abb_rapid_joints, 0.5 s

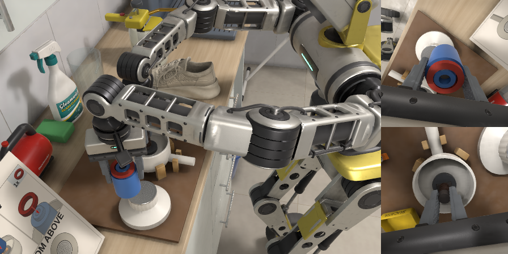R joints 100 1 -97 57 -78 90 -102, 525 18 112, 0 0 -100, 39 92 0, 18. L joints 111 25 -108 57 -69 94 120, 570 203 180, 0 0 -100, 100 0 0, 55. Torso joints 394. Base. Camera 473 767 808, -6 -73 -68, -99 13 -5
T_ROB_R: MoveAbsJ [100.0,0.9,-96.8,56.6,-78.0,89.9,-101.7], vmax, fine, tool0;
T_ROB_R: g_MoveTo 18.0;
T_ROB_L: MoveAbsJ [111.4,24.9,-107.6,56.9,-69.3,93.8,119.8], vmax, fine, tool0;
T_ROB_L: g_MoveTo 55.5;
Set_torso [393.5];
Set_base [0.0,0.0,0.0];

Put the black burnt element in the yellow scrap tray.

T_ROB_R: MoveAbsJ [101.5,0.4,-95.9,55.3,-77.2,91.9,-102.8], vmax, fine, tool0;
T_ROB_R: g_MoveTo 7.4;
T_ROB_L: MoveAbsJ [111.4,24.9,-107.6,57.0,-69.3,93.8,119.9], vmax, fine, tool0;
T_ROB_L: g_MoveTo 40.9;
